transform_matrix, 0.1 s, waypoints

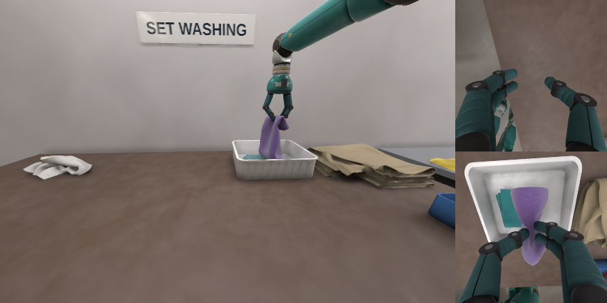R 492 -596 204, 0 0 -100, -63 -78 0, 6, tips 0 -11 143, 12 12 145, -12 13 146. L 605 258 217, 20 3 -98, 64 -76 11, 44, tips 0 31 145, 12 -30 147, -12 -30 147. Base. Head -42 20. Camera 177 -62 281, 70 -63 -34, -67 -74 0
right matrix: 0.777 -0.629 0.001 0.492 -0.629 -0.777 -0.003 -0.596 0.003 0.001 -1.000 0.204; gripper: 0.006; thumb: 0.000 -0.011 0.143; index: 0.012 0.012 0.145; middle: -0.012 0.013 0.146
left matrix: 0.744 0.638 0.198 0.605 0.646 -0.762 0.028 0.258 0.169 0.107 -0.980 0.217; gripper: 0.044; thumb: 0.000 0.031 0.145; index: 0.012 -0.030 0.147; middle: -0.012 -0.030 0.147
base: 0.000 0.000 0.000
head: -0.733 0.348

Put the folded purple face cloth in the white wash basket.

right matrix: 0.777 -0.630 0.002 0.498 -0.630 -0.777 -0.002 -0.588 0.003 0.000 -1.000 0.195; gripper: 0.000; thumb: 0.000 -0.002 0.140; index: 0.012 0.005 0.143; middle: -0.012 0.006 0.143
left matrix: 0.739 0.644 0.198 0.604 0.653 -0.757 0.027 0.258 0.167 0.110 -0.980 0.217
